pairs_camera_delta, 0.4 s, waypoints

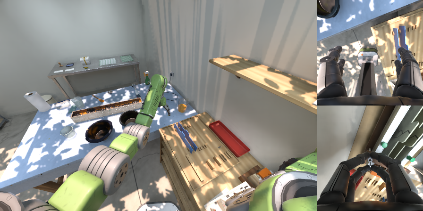R 708 384 591, 1 73 68, -62 54 -57, 0, tips 18 -7 147, 18 8 147, -18 7 146, -18 -7 146. L 2 53 762, 0 73 68, 100 -4 4, 126, tips 18 74 147, 18 -74 147, -18 -74 147, -18 74 147. Base. Camera 849, 0 -73 -69

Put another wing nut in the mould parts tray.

R: position x=-5 y=-16 z=-10 rotation rx=+0.0 ry=-0.7 rz=-0.3 thumb thumb_x=+0 thumb_y=+8 thumb_z=-3 index index_x=+0 index_y=-9 index_z=-4 middle middle_x=+0 middle_y=-8 middle_z=-3 ring ring_x=+0 ring_y=+9 ring_z=-4 | L: position x=+0 y=+0 z=+0 rotation rx=+0.1 ry=+0.0 rz=+0.0 | base forward=+0 left=+0 turn_left=+0.0
